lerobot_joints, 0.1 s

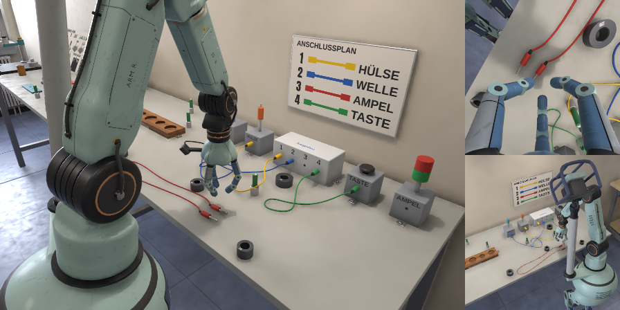R joints -29 11 135 -8 28 5, 278 163 73, 0 0 -100, 86 51 0, 30, tips 0 -23 146, 20 12 147, -20 11 147. Torso joints 280. Base. Camera -18 -551 574, 38 80 -46, 91 -42 0
{"j1.pos": -29.2, "j2.pos": 10.6, "j3.pos": 134.7, "j4.pos": -8.2, "j5.pos": 28.3, "j6.pos": 5.3, "grip.pos": 21, "thumb_x.pos": 0.0, "thumb_y.pos": -23.3, "thumb_z.pos": 146.4, "index_x.pos": 20.2, "index_y.pos": 11.7, "index_z.pos": 146.5, "middle_x.pos": -20.0, "middle_y.pos": 11.2, "middle_z.pos": 146.5, "t1.pos": 280.0, "forward.pos": 0.0, "left.pos": 0.0, "turn_left.pos": 0.0}

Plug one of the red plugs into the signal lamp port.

{"j1.pos": -29.3, "j2.pos": 11.7, "j3.pos": 136.0, "j4.pos": -8.9, "j5.pos": 26.1, "j6.pos": 11.2, "grip.pos": 22, "thumb_x.pos": 0.0, "thumb_y.pos": -23.4, "thumb_z.pos": 146.3, "index_x.pos": 20.2, "index_y.pos": 11.6, "index_z.pos": 146.2, "middle_x.pos": -20.1, "middle_y.pos": 11.2, "middle_z.pos": 146.5, "t1.pos": 280.0, "forward.pos": 0.0, "left.pos": 0.0, "turn_left.pos": 0.0}
